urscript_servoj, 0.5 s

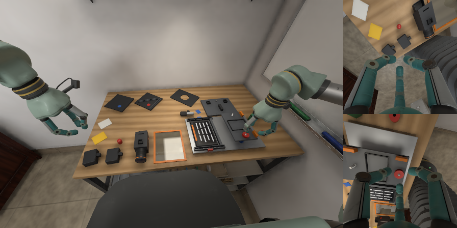R joints 103 74 -104 114 -121 105 26, 404 -405 896, 0 0 -100, -94 33 0, 43, tips 0 -29 146, 26 15 147, -26 15 147. L joints 109 64 -93 118 -106 109 -70, 403 284 998, 0 -18 -98, 0 -98 18, 20, tips 0 18 147, 16 -9 147, -15 -9 147. Torso joints 301. Base. Head -6 46. Camera 105 -8 1337, 69 -7 -72, -10 -100 0
servoj([1.7974, 1.2897, -1.8182, 1.9956, -2.1082, 1.8343, 0.4591]) # right
rq_move(177) # right
set_thumb([0.000, -0.029, 0.146]) # right
set_index([0.026, 0.015, 0.147]) # right
set_middle([-0.026, 0.015, 0.147]) # right
servoj([1.8988, 1.1234, -1.6218, 2.0655, -1.8463, 1.9067, -1.2191]) # left
rq_move(219) # left
set_thumb([0.000, 0.018, 0.147]) # left
set_index([0.016, -0.009, 0.147]) # left
set_middle([-0.015, -0.009, 0.147]) # left
set_torso([0.301])
set_base([0.000, 0.000, 0.0000])
set_head([-0.0996, 0.7987])

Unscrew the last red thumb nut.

servoj([1.7440, 1.2612, -1.7912, 2.0306, -2.1183, 1.8106, 0.7141]) # right
set_middle([-0.025, 0.015, 0.147]) # right
rq_move(220) # left
set_index([0.015, -0.009, 0.147]) # left
set_middle([-0.016, -0.009, 0.147]) # left
set_base([0.000, 0.000, -0.0001])
set_head([-0.0996, 0.7962])
